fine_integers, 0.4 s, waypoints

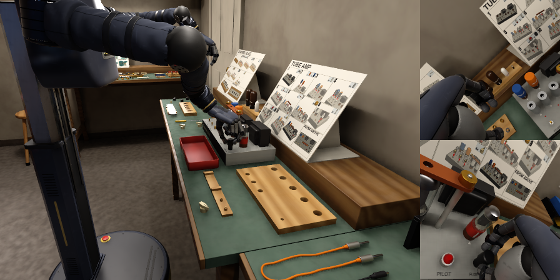R 524 -53 91, 11 -2 -99, 96 -24 11, 20, tips 15 29 124, 24 63 126, 6 64 125, -10 40 66, -21 39 59. L 460 331 316, 0 0 -100, -100 0 0, 31, tips 15 -24 124, 24 -69 125, 6 -70 125, -10 -40 66, -21 -39 59. Base. Camera 402 -915 450, 5 92 -38, 100 -6 0
52447,-5290,9094,24073,18816,1044,1952,1496,2885,12418,2360,6300,12556,595,6374,12482,-995,4030,6608,-2108,3914,5928,45965,33083,31588,22229,-22166,65,3067,1479,-2387,12436,2392,-6934,12520,627,-6973,12523,-981,-3990,6585,-2133,-3899,5931,0,0,0

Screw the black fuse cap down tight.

52515,-5395,9052,25058,17452,945,206,1499,3046,12425,2370,5848,12472,594,5874,12487,-998,4028,6612,-2158,3914,5938,45943,33030,31620,22234,-22170,63,3093,1468,-2406,12434,2394,-6929,12521,604,-7026,12501,-984,-3984,6582,-2112,-3901,5938,6,0,0
